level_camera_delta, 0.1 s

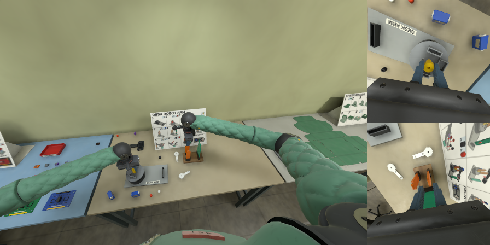R 29 679 516, 0 100 0, -10 0 99, 24. L -311 742 350, 0 100 0, -97 0 -26, 23. Base. Camera 844, 0 69 72, 100 0 0

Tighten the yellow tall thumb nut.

R500500500 L500500500500559500477 B500500500
